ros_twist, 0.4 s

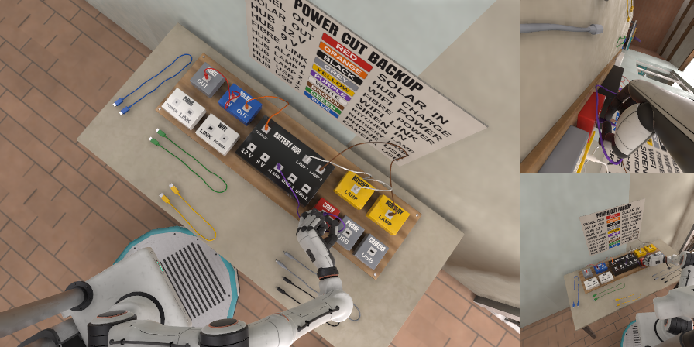R 739 -17 70, 81 46 -36, -49 87 1, 0, tips 24 53 154, 27 78 157, 9 64 89, -15 61 79, -32 60 72. Base. Camera 529 49 1277, 7 13 -99, 86 -51 0

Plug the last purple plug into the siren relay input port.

twist: {linear: {x: -0.001, y: -0.001, z: -0.006}, angular: {x: 0.00, y: 0.00, z: 0.00}}
gripper: {position: 0.000}
thumb: {thumb_x: 0.000, thumb_y: 0.000, thumb_z: 0.000}
index: {index_x: 0.000, index_y: 0.000, index_z: 0.000}
middle: {middle_x: 0.000, middle_y: 0.000, middle_z: 0.000}
ring: {ring_x: 0.000, ring_y: 0.000, ring_z: 0.000}
little: {little_x: 0.000, little_y: 0.000, little_z: 0.000}
cmd_vel: {linear: {x: 0.000, y: 0.000}, angular: {z: 0.000}}
